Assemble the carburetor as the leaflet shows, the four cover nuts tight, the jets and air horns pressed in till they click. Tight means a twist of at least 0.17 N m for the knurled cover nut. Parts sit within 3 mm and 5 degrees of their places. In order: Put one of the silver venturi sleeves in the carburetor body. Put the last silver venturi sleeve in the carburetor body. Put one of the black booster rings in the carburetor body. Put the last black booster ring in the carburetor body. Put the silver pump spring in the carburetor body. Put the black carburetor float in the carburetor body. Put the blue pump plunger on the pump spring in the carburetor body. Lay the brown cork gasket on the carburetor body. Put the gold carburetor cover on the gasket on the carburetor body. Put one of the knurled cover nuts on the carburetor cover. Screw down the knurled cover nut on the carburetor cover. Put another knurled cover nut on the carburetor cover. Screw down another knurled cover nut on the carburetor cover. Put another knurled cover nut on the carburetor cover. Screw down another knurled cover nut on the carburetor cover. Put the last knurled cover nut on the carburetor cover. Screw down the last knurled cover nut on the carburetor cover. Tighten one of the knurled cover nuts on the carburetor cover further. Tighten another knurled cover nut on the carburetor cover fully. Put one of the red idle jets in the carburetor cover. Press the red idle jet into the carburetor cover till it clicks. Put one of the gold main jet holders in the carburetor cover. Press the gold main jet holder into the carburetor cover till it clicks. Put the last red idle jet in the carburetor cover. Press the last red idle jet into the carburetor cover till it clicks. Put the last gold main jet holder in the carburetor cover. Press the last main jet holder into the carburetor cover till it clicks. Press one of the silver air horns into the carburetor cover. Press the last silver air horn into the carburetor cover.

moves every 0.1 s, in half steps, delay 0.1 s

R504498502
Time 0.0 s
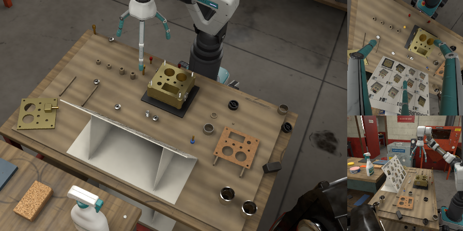C556 R491741479498600501587502451175t500404700i583548700m417548700e438710541

R514506493t500505500i496498500m504498500e502500498
R531518482500498500500e512486495
R554534466t500509500i492495500m508495500e525472490
R575550455500496500500t500512500i490494500m510494500e541456485
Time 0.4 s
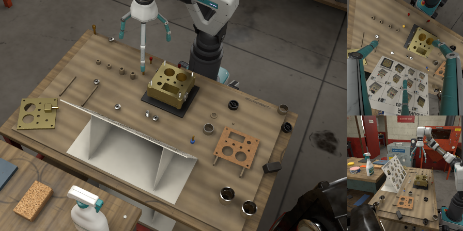C556 R495744477498600501587502451166t500411700i577545700m423545700e440708541

R589562446t500511500i490495500m510495500e550460473
R598570439500496500500t500511500i491495500m509495500e557480450
R602572437t500511500i491495500m509495500e556502436
R606576437498496500500t500511500i491494500m509494500e559518424
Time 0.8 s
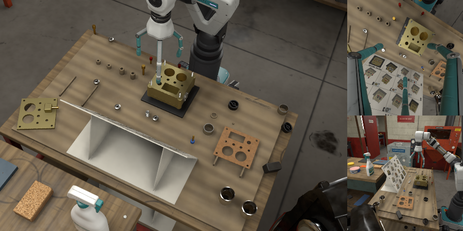C556 R509754468498600501588503453134t500427700i564537700m436537700e450703534

R606580437t500511500i491494500m509494500e561526422
R606582435498496500500t500511500i491494500m509494500e567532419
R606586437t500511500i490495500m510495500e571538419
R610588439498496500500t500511500i490495500m510495500e575542423
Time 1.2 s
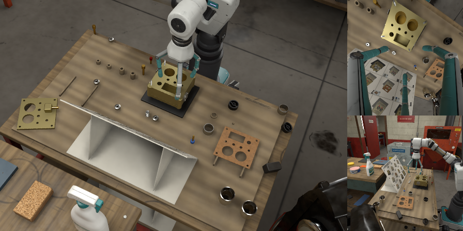C556 R526767458497600501589503454105t500442700i552529700m448530700e461707521

R608590439t500511500i490495500m510495500e577544427
R606588437498496498500t500512500i490494500m510494500e580548431
R598586441t500512500i490494500m510494500e582550434
R589586446498496498500t500505500i491494500m509494500e578552441
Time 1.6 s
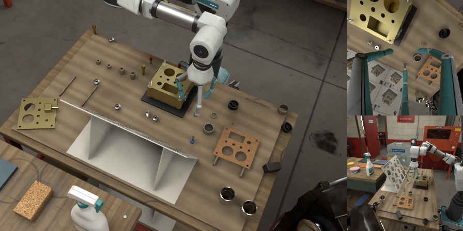C556 R542782447498600501590503456074t500458700i539522700m461522700e474714509

R575580457t500504500i496497500m504497500
R562574468498496500500t500503499i498499499m502499499
R543562479t500509498i492496498m508496498
R525552486t500501500i498499500m502499500
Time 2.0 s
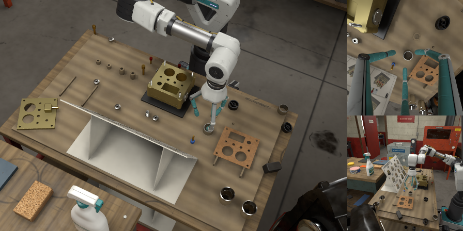C556 R552794441498600501591503458060t500465699i532518699m468518699e484721503

R514536493t500498501
R506520500t500496501i503502501m497502501
hold
hold
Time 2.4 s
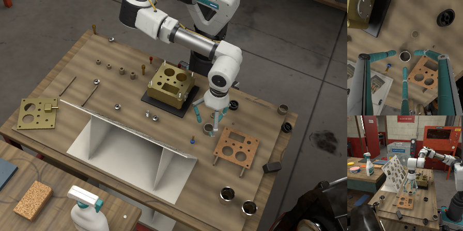C556 R554799440498600501591503458062t500462700i532519700m468519700e485723502

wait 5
R502496502
hold
hold
hold
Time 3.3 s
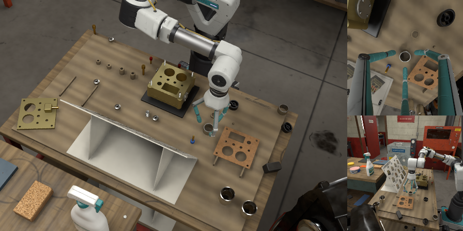C556 R554799440498600501591502458062t500462700i532519700m468519700e485723502

hold
R502508500
R502520500t500503500i498498500m502498500
R502530502t500505500i496497500m504497500
R502532502t500505500i496497500m504497500e500514496
R502524502t500503499i496498499m504498499
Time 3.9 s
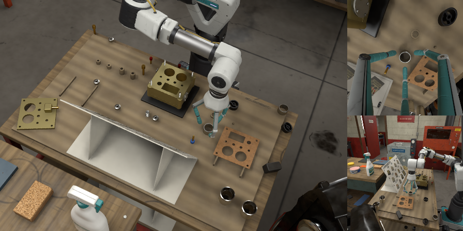C556 R554802440498600501591502458055t500466700i530517700m470517700e484725501

Rt500508498i490495498m510495498
Rt500502500i497499500m503499500
Rt500505500i494497499m506497499
Rt500501501i499499501m501499501
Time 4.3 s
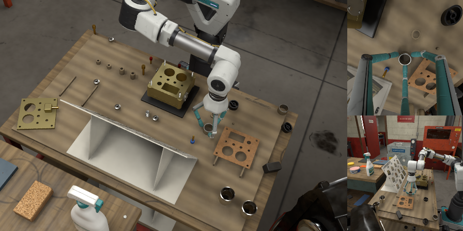C556 R554804440498600501591502458042t500471699i523513699m477513699e484725501

Rt500507501i497498501m503498501
Rt500503501i498499501m502499501
Rt500499500i496498500m504498500
Rt500504499i496498499m504498499
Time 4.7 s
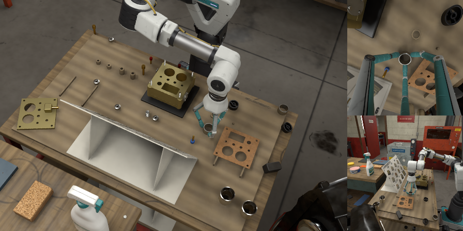C556 R554804440498600501591502458036t500474700i521512700m479512700e484725501

Rt500509497i492495497m509495497
Rt500513496i487492495m513492495
Ri486492495m514491495
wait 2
R500474504500498500500
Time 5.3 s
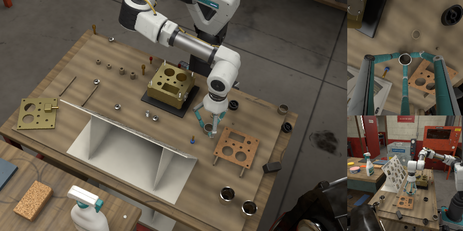C556 R554804440498600501591502458033t500477699i520512699m480512699e484725501

R497448508500496500500
R487420519500494500500
R476404536500492500500e470456526
R460400557500492500500e445446542
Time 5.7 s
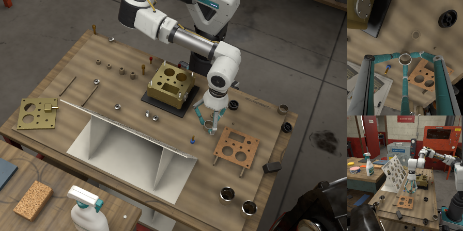C556 R553797442498600501592502460033t500477699i520512699m480512699e482721503

R447404578500492500500e431444551
R434414595500492502500e412450562
R425426603500492502500e404458566
R419438610502492502500e403468573
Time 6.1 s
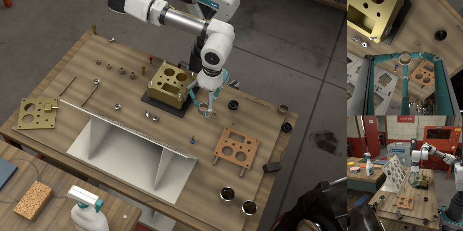C556 R544782454498600500593502464033t500477699i520512699m480512699e469712513

R417450612502492500500e399478579
R417460614502492500500e399488583
R419468614502492500500e404492587
R423480607502492502500e411500584
